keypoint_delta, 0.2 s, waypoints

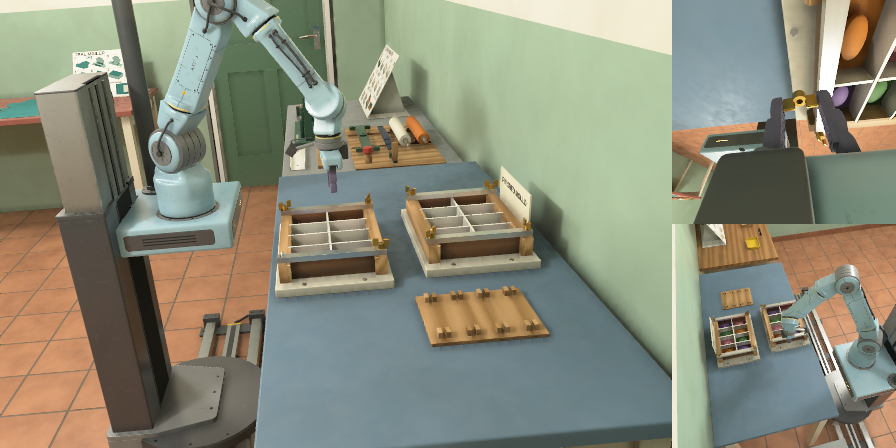R -43 491 1422, 0 100 0, 12 0 -99, 33. Base. Camera 603, -3 39 92, 100 7 0

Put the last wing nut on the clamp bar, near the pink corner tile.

R484500449503501469495501531 B500500500
